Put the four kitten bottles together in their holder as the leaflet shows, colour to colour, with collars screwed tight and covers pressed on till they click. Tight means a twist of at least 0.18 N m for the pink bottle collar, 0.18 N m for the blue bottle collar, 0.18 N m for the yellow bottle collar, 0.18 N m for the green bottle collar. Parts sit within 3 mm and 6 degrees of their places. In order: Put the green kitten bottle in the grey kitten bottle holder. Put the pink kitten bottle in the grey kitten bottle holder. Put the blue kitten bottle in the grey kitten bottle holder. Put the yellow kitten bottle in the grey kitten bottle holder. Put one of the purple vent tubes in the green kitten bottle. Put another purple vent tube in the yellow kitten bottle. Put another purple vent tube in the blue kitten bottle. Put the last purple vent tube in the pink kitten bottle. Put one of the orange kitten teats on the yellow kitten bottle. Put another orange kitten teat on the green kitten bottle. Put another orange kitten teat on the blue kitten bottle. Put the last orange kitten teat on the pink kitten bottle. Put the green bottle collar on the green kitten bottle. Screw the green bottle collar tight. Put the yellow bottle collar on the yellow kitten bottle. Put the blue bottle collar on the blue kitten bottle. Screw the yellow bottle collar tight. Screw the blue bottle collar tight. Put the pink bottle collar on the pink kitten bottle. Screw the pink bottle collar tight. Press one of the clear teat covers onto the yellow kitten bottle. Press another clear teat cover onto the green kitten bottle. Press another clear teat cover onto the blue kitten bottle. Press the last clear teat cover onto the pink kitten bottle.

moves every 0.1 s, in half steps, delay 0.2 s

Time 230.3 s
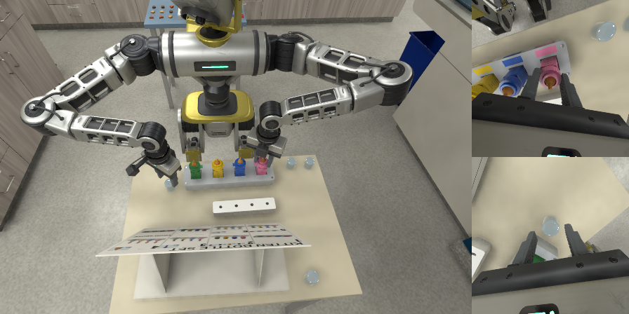C553 R442681362500600499416500555050e371622374 L520674376500600500587500450035e588594381

L500502500500592500500e494492498
L500502498500568500500
L500502500500538500500
hold
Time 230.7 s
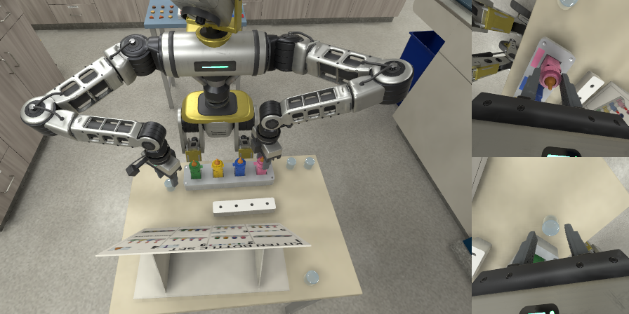C553 R442681362500600499416500555050e371622374 L520674376500600500532500405035e587593381

hold
hold
L500502500500498500514
L500502500500498500511
hold
